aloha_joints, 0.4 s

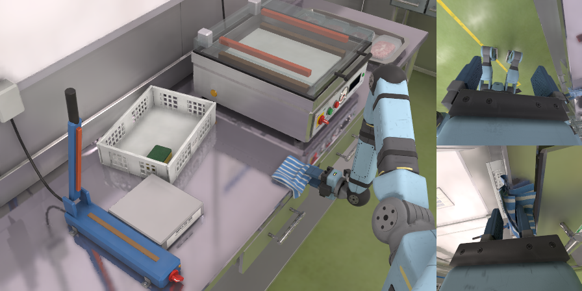R joints 30 115 -120 124 123 90 79, 110 -736 862, 71 -70 -9, -6 6 -100, 28. L joints 89 9 -65 86 87 -115 76, 575 -14 1131, 0 0 -100, 0 -100 0, 94. Torso joints 220. Camera 609 420 2071, -11 -74 -66, -99 15 1
[1.549, 0.158, -1.128, 1.500, 1.514, -2.008, 1.325, 1.00, 0.530, 2.011, -2.102, 2.156, 2.149, 1.563, 1.377, 0.29, 0.220]

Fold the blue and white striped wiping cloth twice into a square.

[1.549, 0.158, -1.128, 1.500, 1.514, -2.008, 1.325, 1.00, 0.532, 2.013, -2.088, 2.149, 2.156, 1.547, 1.376, 0.29, 0.220]
